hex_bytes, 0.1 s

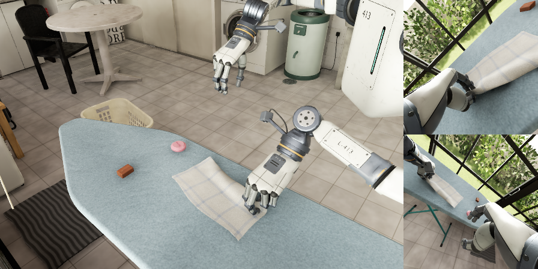R 66 400 815, -6 100 -6, -72 -8 -69, 51, tips 15 14 124, 24 80 126, 7 80 125, -10 40 66, -22 39 60. L 105 547 489, -8 99 -7, 79 11 61, 3, tips 16 -42 121, 23 -60 124, 6 -60 123, -10 -41 57, -21 -41 52. Camera 1440, -3 57 82, 100 5 0

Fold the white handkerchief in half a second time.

80080080080080080076E8008008008008008008008008008008008008008008007FC7F18028187FB7FFFF480080080080080C80D800800800800800800800800800
